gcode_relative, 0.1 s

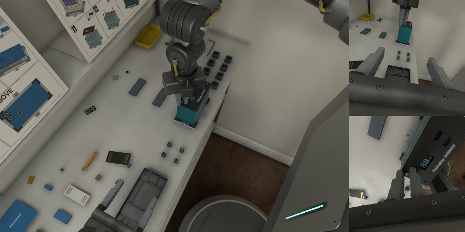R 446 -170 964, 0 0 -100, -68 -74 0, 12. L 381 135 983, 12 -98 -14, -99 -12 0, 84. Base. Camera 239 205 1585, 27 -43 -86, -83 -56 2

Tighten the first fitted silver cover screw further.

T1 G91 G1 X-0.3 Y-0.4 Z0.0 A0.0 B0.0 C6.6 S12.2
